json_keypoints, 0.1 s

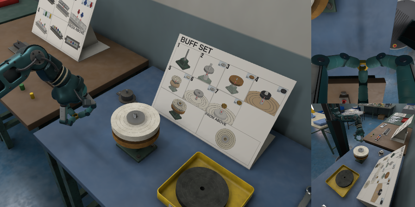R 367 159 108, 1 1 -100, -100 8 0, 14, tips 0 -16 135, 13 7 135, -13 8 135. Base. Camera 384 -525 726, 26 71 -65, 94 -33 2
{"arm": {"points": [366.6, 158.5, 228.3, 384.3, 158.1, 108.4, 350.3, 160.7, 108.2], "thumb": [0.0, -16.1, 134.9], "index": [12.9, 7.5, 135.2], "middle": [-13.1, 7.5, 135.3]}, "base": [0.0, 0.0, 0.000]}

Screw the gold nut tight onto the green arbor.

{"arm": {"points": [388.9, 148.1, 272.2, 398.9, 147.9, 152.2, 378.9, 149.4, 152.2], "thumb": [0.0, -9.7, 130.7], "index": [2.7, 1.9, 127.7], "middle": [-2.9, 2.0, 127.8]}}
